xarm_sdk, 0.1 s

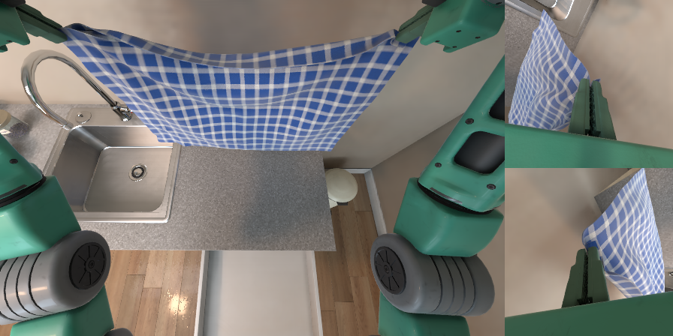R 588 -260 636, 55 0 -84, -81 27 -53, 3. L 591 333 634, 54 0 -84, 81 25 52, 3. Base. Head 0 69. Camera 256 0 854, 36 0 -93, 0 -100 0
right.set_servo_cartesian([588.3, -260.3, 635.7, -147.7, 8.3, -103.1])
right.set_gripper_position(22)
left.set_servo_cartesian([590.9, 333.1, 634.1, 148.1, 8.1, 102.3])
left.set_gripper_position(24)
base.move(0.0, 0.0, 0.0)
head.move(-0.1, 68.8)

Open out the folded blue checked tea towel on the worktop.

right.set_servo_cartesian([588.3, -260.4, 635.8, -147.7, 8.3, -103.1])
right.set_gripper_position(45)
left.set_servo_cartesian([590.9, 333.2, 634.2, 148.1, 8.1, 102.4])
left.set_gripper_position(48)
base.move(-0.2, 0.1, 0.0)
